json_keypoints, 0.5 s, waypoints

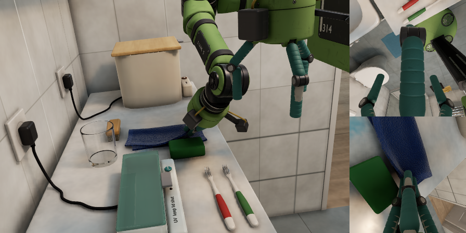R 432 -113 884, 30 -64 -71, 9 -72 68, 5. L 340 211 1063, 0 0 -100, 0 -100 0, 102. Camera 515 627 1233, -6 -92 -38, -99 10 -9
{"right": {"points": [396.0, -36.9, 969.8, 430.6, -104.2, 875.9, 432.8, -122.1, 892.7]}, "left": {"points": [339.6, 210.6, 1182.8, 339.6, 149.5, 1062.8, 339.6, 271.5, 1062.7]}}

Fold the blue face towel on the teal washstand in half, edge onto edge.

{"right": {"points": [384.4, -42.6, 968.1, 423.3, -109.8, 876.1, 425.2, -124.4, 889.7]}, "left": {"points": [339.8, 210.9, 1182.7, 339.8, 149.9, 1062.7, 339.7, 271.9, 1062.7]}}
